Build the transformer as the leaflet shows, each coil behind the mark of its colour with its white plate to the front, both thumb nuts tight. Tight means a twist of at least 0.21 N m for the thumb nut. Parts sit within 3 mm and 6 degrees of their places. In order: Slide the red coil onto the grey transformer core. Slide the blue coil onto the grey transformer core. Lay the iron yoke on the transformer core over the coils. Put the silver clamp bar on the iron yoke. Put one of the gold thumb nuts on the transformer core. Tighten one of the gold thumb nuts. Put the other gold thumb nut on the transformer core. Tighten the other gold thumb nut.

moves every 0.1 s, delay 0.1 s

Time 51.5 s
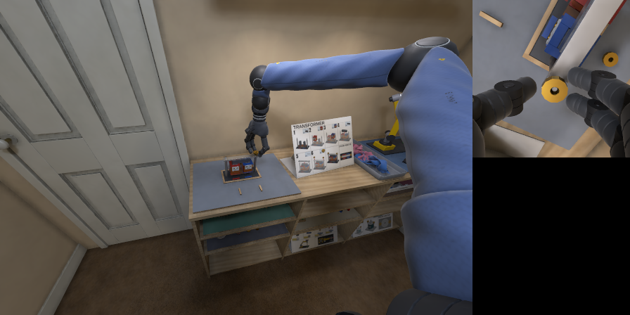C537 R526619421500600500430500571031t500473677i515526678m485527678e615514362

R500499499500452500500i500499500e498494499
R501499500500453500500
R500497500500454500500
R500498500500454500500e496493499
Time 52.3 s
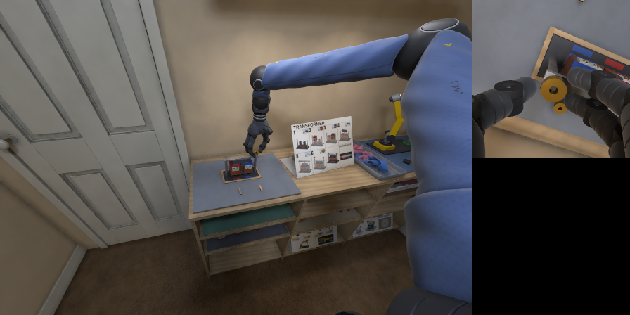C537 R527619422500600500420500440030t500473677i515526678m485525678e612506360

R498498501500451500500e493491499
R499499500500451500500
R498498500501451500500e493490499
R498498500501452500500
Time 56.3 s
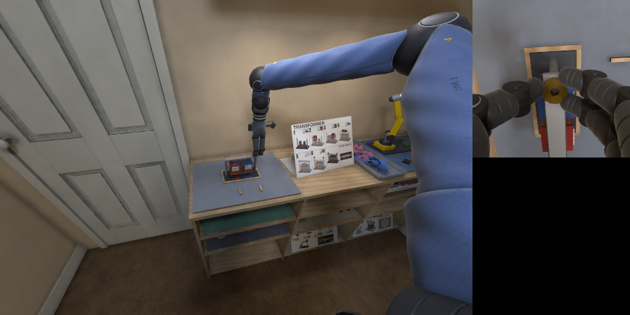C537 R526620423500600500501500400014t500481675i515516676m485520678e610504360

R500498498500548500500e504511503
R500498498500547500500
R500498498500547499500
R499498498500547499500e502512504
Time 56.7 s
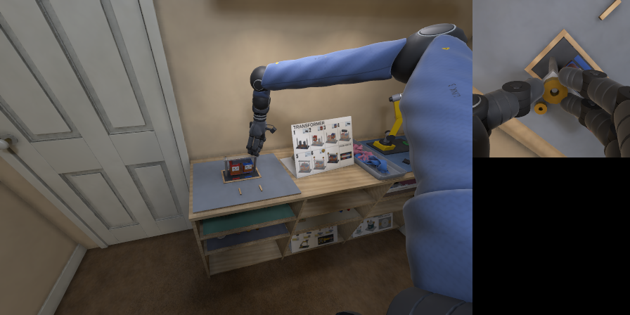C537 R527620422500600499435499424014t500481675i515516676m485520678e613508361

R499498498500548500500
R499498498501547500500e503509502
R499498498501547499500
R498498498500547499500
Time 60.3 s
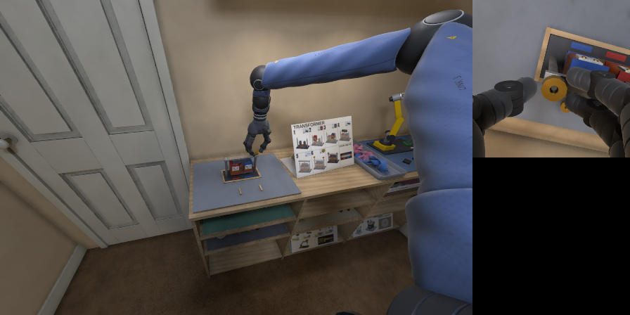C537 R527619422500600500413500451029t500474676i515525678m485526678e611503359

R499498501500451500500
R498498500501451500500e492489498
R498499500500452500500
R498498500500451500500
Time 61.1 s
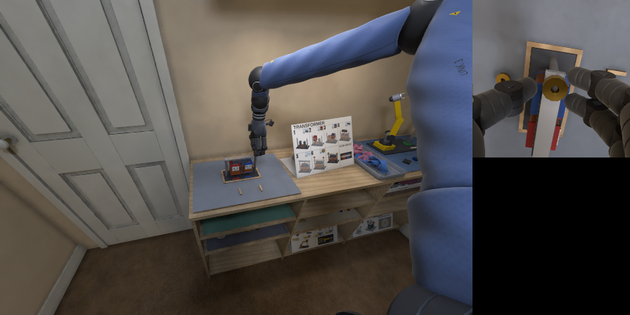C537 R526619423500600500540500408029t500474676i515526678m485526678e605493357

R498498499500451500500
R497498498500452500500e489487497
R498499497500451500500
R498498498500450500500
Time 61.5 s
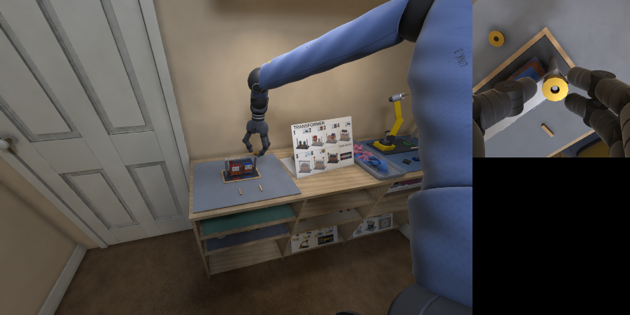C537 R525619422500600499595499469029t500474676i515526678m485526678e599485354

R499498498500450500500e487487496
R499498497500451500500
R499497497500453500500
R499499497500453500500e494496499
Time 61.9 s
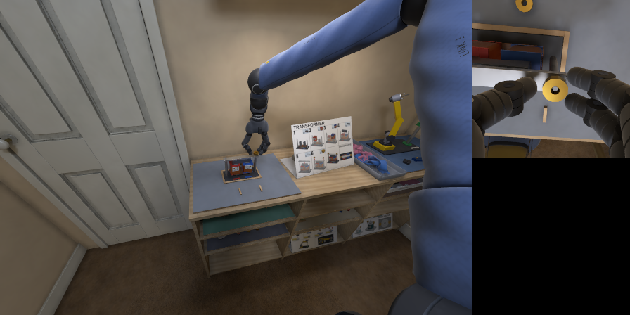C537 R525619422501600500594500534029t500474676i515526678m485526678e595480352

R499500497500453501500e500502501
R501501497500459500500e502504502
R501500498500477500500
R499499499
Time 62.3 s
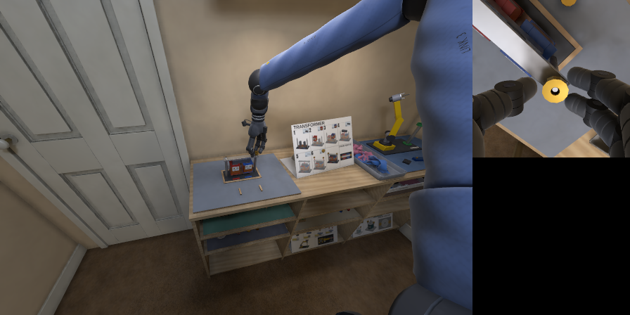C537 R525620421500600500556500583029t500474676i515526678m485526678e594478351

R499498499500499500500
R499498499
hold
R499499499500501500500t500504501i500494500m500494500
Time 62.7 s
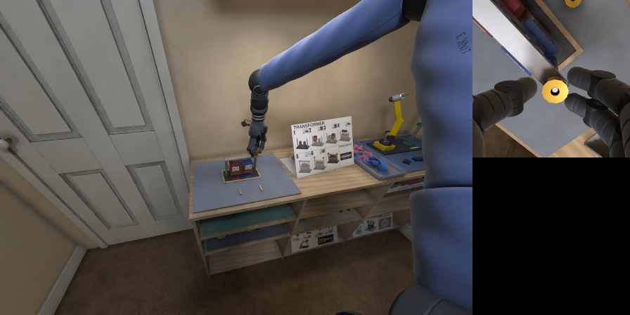C537 R525620421500600500554500584029t500474676i515526678m485526678e594478352

R499498499500502500500e504508504
R500498499500503500500t500505500i500494499e507511505
R500499499500503500500t500506499i500494499m500499499e508512506
R498499499500509500500t500504498i500497499m500496498e511517508
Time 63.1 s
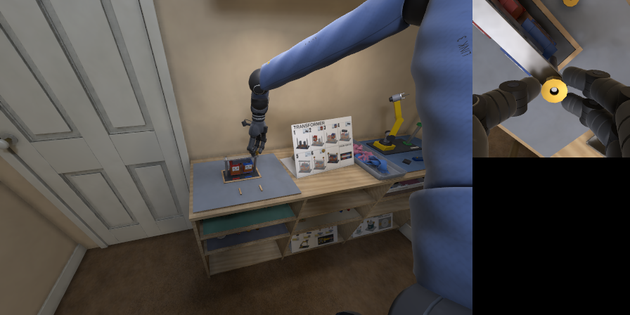C537 R525619421500600499557501582020t500478677i515520678m485522679e595480352

R498499499500527500500t500511495i500492497m500490496
R499498500500543500500t500516493i500488495m500484494
R499498500500548499500t500518493i500486495m500482494
R499498500500549499500t500519491i500486494m500481493
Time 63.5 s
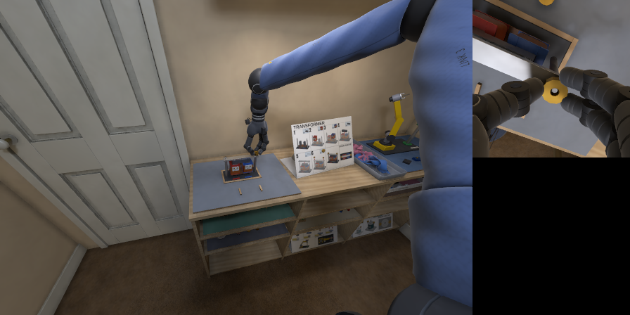C537 R525620422500600499588500548015t500481675i515517677m485521678e600486355

R499498500501549500500t500520491i500486494m500481493
R500498500501549500500
R500498500500549500500
R500498499500549500500e505514506
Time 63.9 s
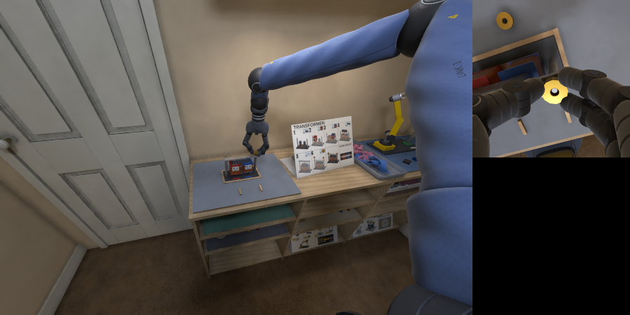C537 R525620423500600500597500476014t500482675i515516677m485521678e605494357

R500498499500549500500
R500498499500549500500
R500497499500549500500e506514504
R500498498500550500500
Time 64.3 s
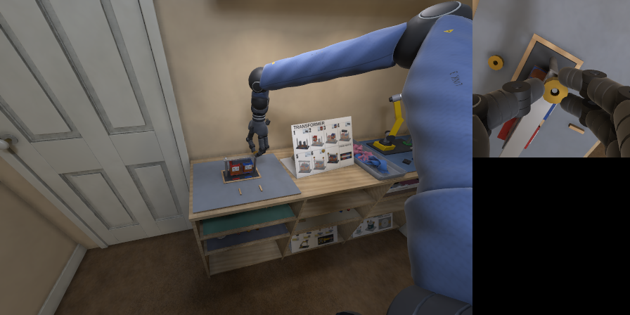C537 R526620423500600499547499412014t500482675i515516677m485521678e609501359

R500498498500549500500
R500497498500549500500e504512504
R500498498500549500500
R499498497500548499500
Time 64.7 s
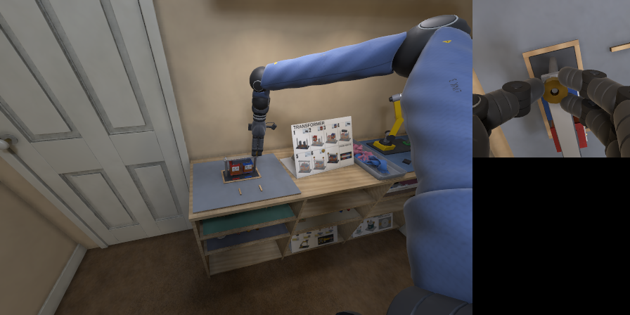C537 R526620423500600499483499401014t500482675i515516677m485521678e611505360

R499497498500547499500e503511503
R499498498500547500500
R499497497501547500500e504511502
R499497497500547500500
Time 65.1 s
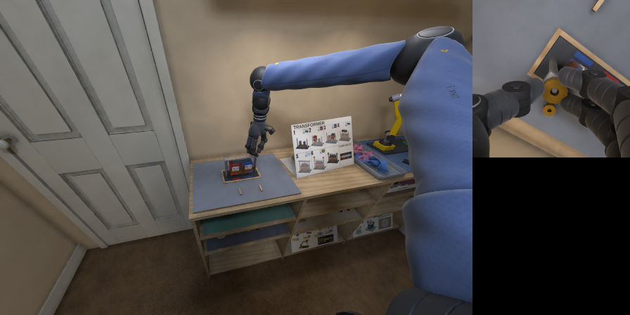C537 R527620422500600500423500436014t500482675i515516676m485521678e613509361

R498498498500548500500e502510503
R498498498500548500500
R498497498500547500500
R498498498500547500500e501509503
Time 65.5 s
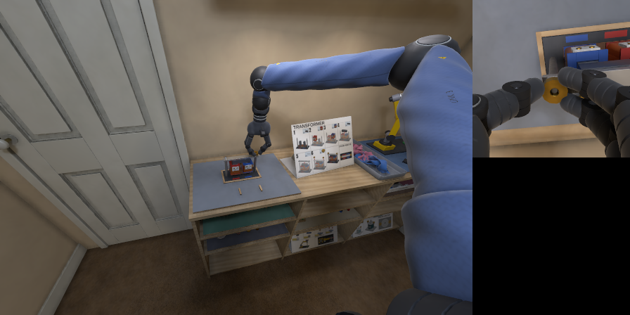C537 R527620421500600500401500512014t500482675i515516676m485521678e615515362

R498498498500546500500
R497497498500545500500e498500501
R498497499500544500500e496492499
R498497499500545500500
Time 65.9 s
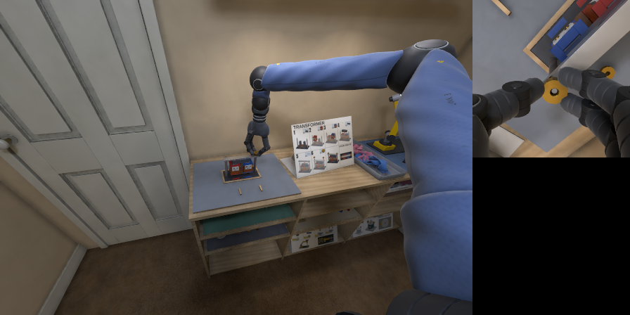C537 R526620421500600499425500566014t500481675i515516676m485521678e615515362

R497498499500547500500e500508503
R498498499500548500500
R498498499500547500500e499508503
R498498499500542500500
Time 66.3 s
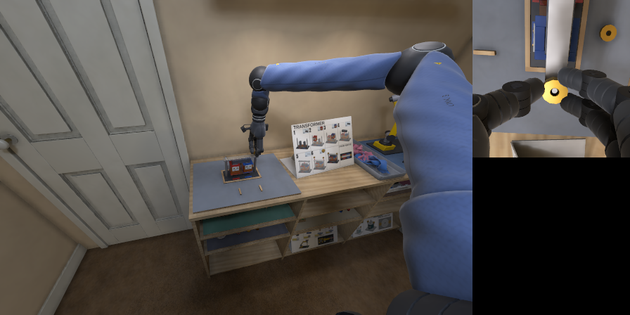C537 R525620421500600499495501600014t500482675i515516676m485521678e615517363

R499497499500526500500
hold
Rt500517493i500490497m500483494
Rt500518492i500489496m500481493
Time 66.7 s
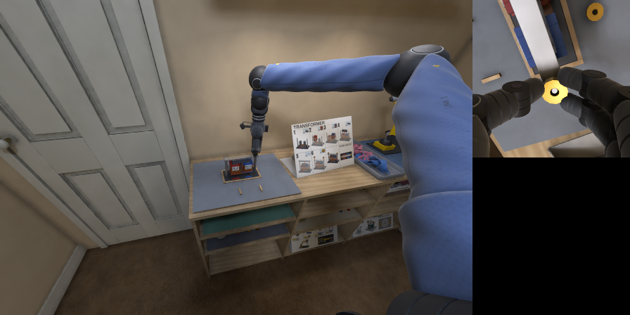C537 R525620421500600499517501598014t500482675i515516676m485521678e615518363

Rt500514494i500491497m500486495
R499498498500499500500t500504499i500497499m500496499e498496500
R499497498500497499500t500499500i500501500m500501500e496490499
R499496499500493499500t500498500i500502500m500502500e496489498
R500496499500485500500t500497499i500503499m500503499e500498499
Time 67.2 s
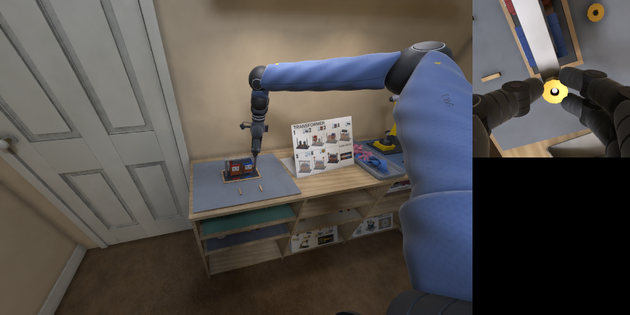C537 R525620421500600499514500599017t500480676i515518677m485522678e614514363

R501496499500471500500t500497499i500503499m500503499e502500499
R501498498500459500500t500497500m500503500e500497499
R500498498500454500500m500501500
R500498499500454500500e498495499
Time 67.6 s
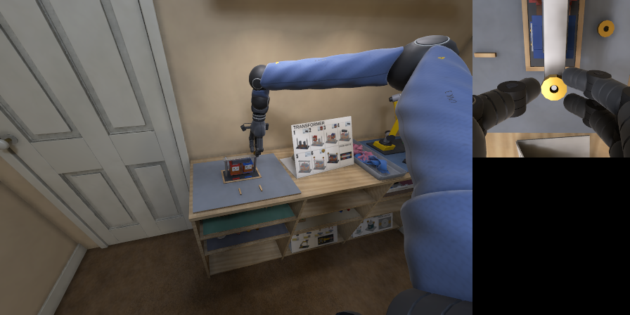C537 R526619421500600500474500597023t500477675i515521676m485525677e614513362

R501499499500454500500i500502500
R501498499500453500500t500498500i500503501e497492498
R501498500500453500500t500498501
R500498500500453500500t500498501i500503502e496492499
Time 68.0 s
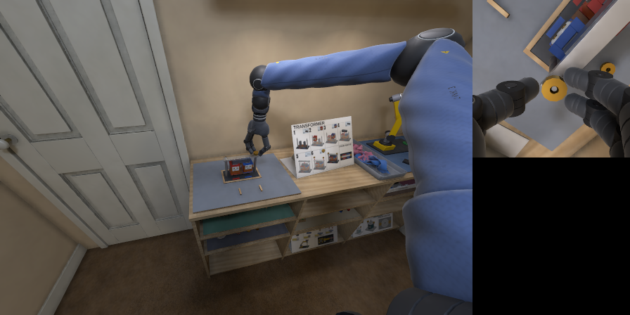C537 R526619421500600499418500557025t500476676i515522677m485525678e613509361

R500499500500453500500t500498501i500502501
R499498500501454500500e496492498
R500499500500453500500
R499497501500451500500e494490498
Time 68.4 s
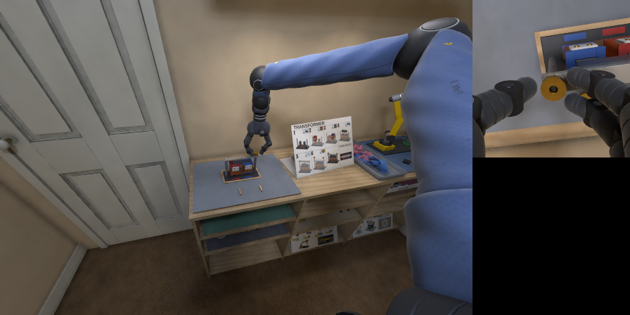C537 R527619422500600500401500490029t500473677i515525678m485525678e612505360

R499498501500451500500
R499498500501451500500
R499499500501451500500e493490498
R499499500500451500500
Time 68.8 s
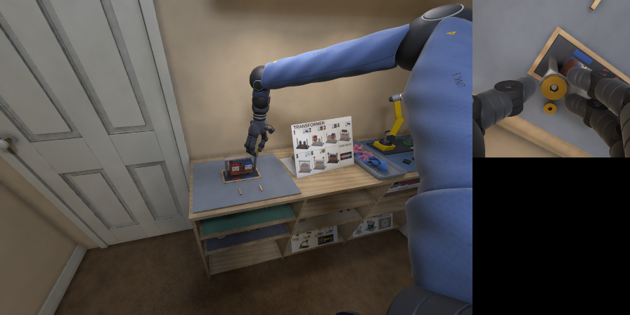C537 R527619422500600500434500425029t500473677i515525678m485525678e610500359

R498498500500452500500
R497498500500452500500e491489498
R498498499500452500500
R497497499501452500500
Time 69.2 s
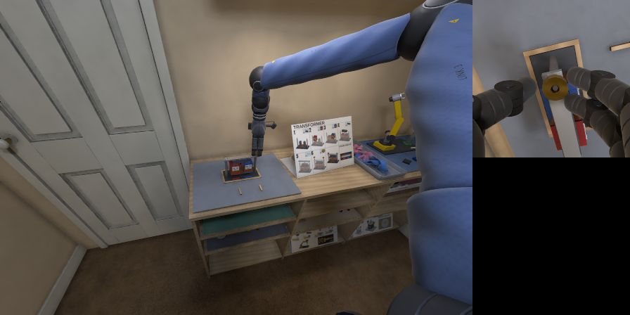C537 R526619423500600499502499400029t500473677i515525678m485525678e606495357

R498498499501451500500e490488498
R499499498500451500500
R497498498500451500500
R497499498500452500500e488488497
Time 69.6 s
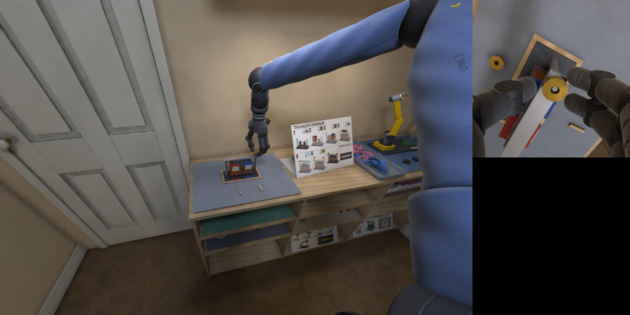C537 R526619423500600500569500428029t500473677i515525678m485525678e602489356

R498498498500451500500
R499497498500449500500
R499499497500450500500e487487495
R499498497500451500500
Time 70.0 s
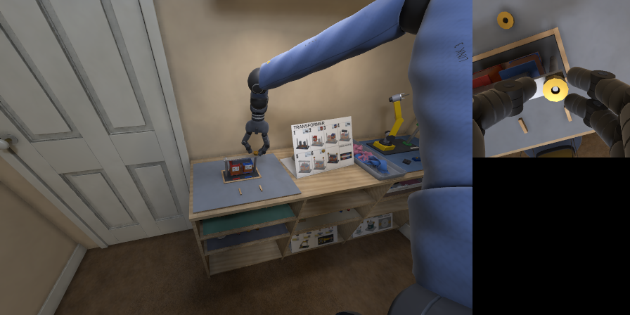C537 R525619422501600499600499494029t500473677i515525678m485525678e597483354

R499498497500452500500e493494498
R499499497500453501500e500501501
R500501497500454500500e502504502
R500500498500463500500
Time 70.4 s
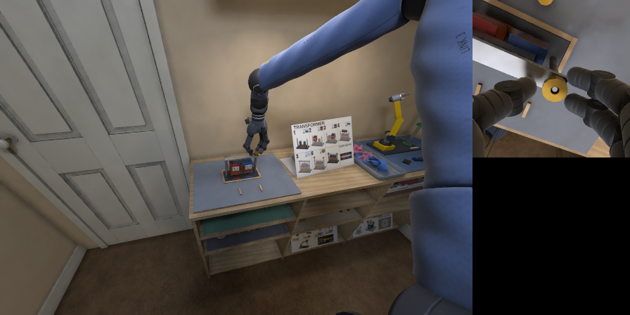C536 R525619422500600500578500563029t500473677i515525678m485525678e594478352

R500499499500481500500e500503503
R499498499
hold
hold
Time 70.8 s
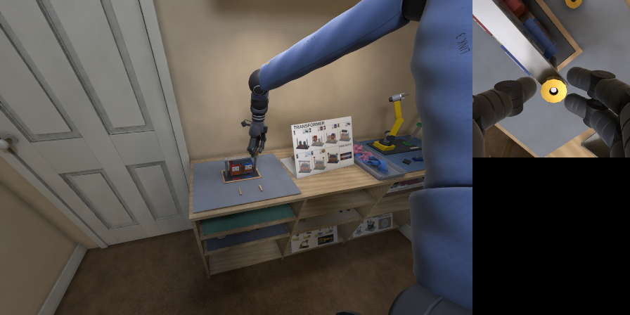C537 R525620422500600500552500585029t500473677i515525678m485525678e594478352

R499499498500501500500t500505500i500495500m500496500e503508504
R499500498500502500500e507511505
R500500498500503500500t500505500i500495500e508513506
R499499499500507500500t500505500i500495500m500496500e510515507
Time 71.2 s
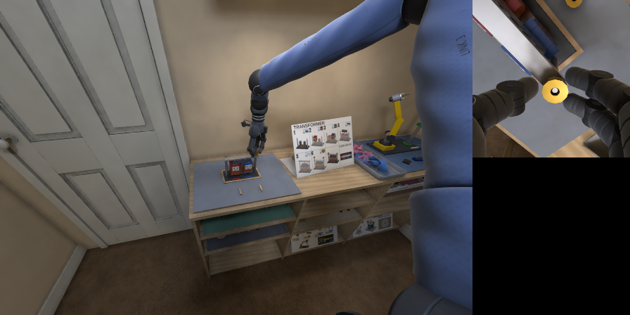C537 R525620421500600500554500584022t500477677i515521678m485523678e596481353

R499499499500523500500t500502499i500498499m500499499e513522510
R498498500500540500500t500509497i500494498m500494498
R499499500500548500500t500514494i500490496m500488496
R499498500500549499500t500518492i500487495m500484495
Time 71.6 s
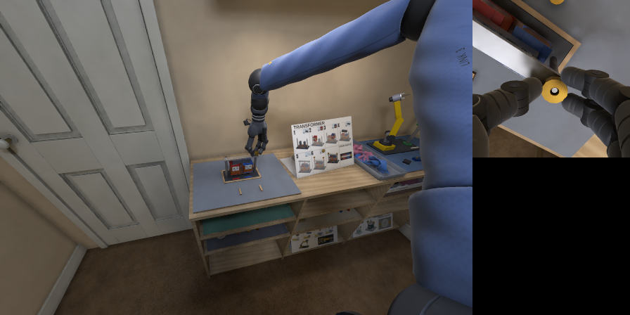C537 R525620422500600499579501562018t500480676i515519678m485522678e601487355

R500498500500549499500t500520491i500485494m500483494
R500498500501549500500m500483494e507515506
R500498500501549500500t500521490i500484494m500481493
R500498499500549500500i500485494
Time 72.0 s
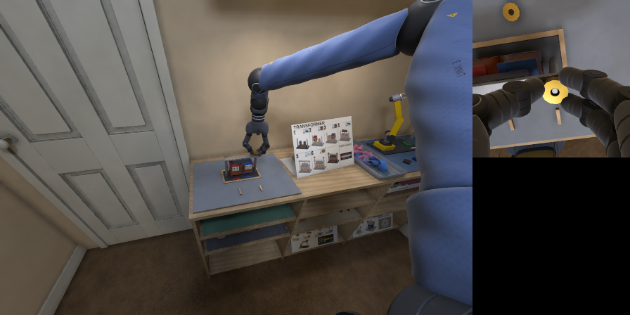C537 R525620422500600500600500492014t500482675i515517677m485521677e605494357

R500498499500549500500e506515505
R500498499500549500500
R500498499500549500500
R501498498500549500500e505513504
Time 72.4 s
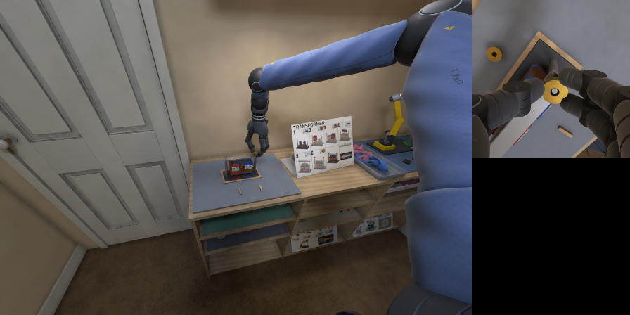C537 R526620423500600500568500426014t500482675i515516677m485521677e608499359

R500498498500549500500
R500498498500550500500
R500498498500549500500e505513504
R500498498500547500500
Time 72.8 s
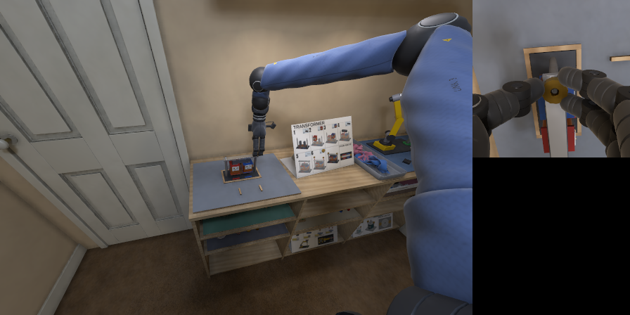C537 R526620423500600500499500400014t500482675i515516677m485521677e611505360

R499498497500547499500
R499498497500547499500e503511503
R499498498500547500500
R499498497500547500500
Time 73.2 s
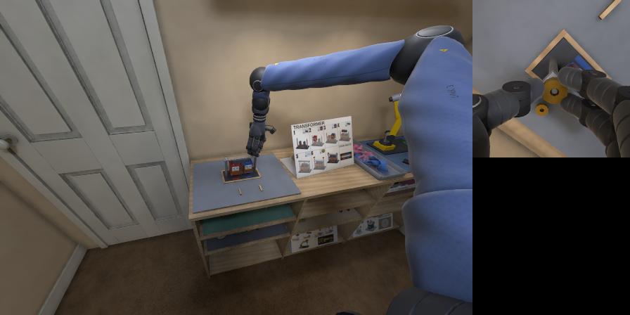C537 R527620422500600500427500432014t500482675i515516677m485521677e613510361

R499498497500548500500e502510503
R498498498500547500500
R498498498500547500500
R498498498500547500500e501510503
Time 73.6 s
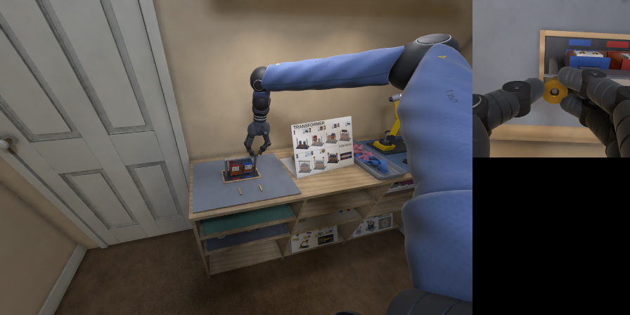C537 R527621421500600499401500488014t500481675i515516677m485520677e615513362

R498498498500546500500
R498498498500545499500i500487495e499504502
R498498499500544499500e496494500
R498498499500545500500e497495500
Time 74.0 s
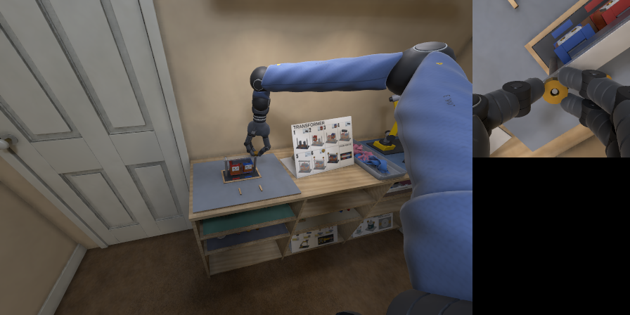C537 R526620421500600499416500554014t500482675i515516677m485521677e615516363

R498498499501547500500
R498498499501547500500
R498498499500547500500e500509503
R498498500500545500500
